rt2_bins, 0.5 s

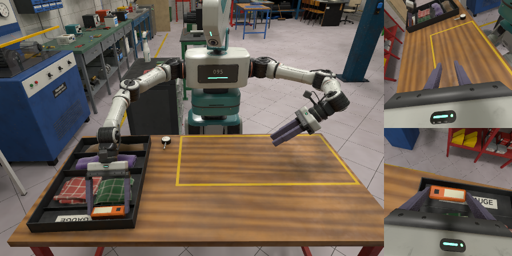R 763 -418 867, 60 3 -80, 5 -100 0, 115. L 510 208 979, -4 -75 -67, -99 13 -9, 40. Base. Camera 1299 -106 1535, -85 -2 -53, -1 100 -2

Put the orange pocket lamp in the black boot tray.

0 129 128 118 128 128 128 39 128 128 128 128 128 128 175 128 128 128
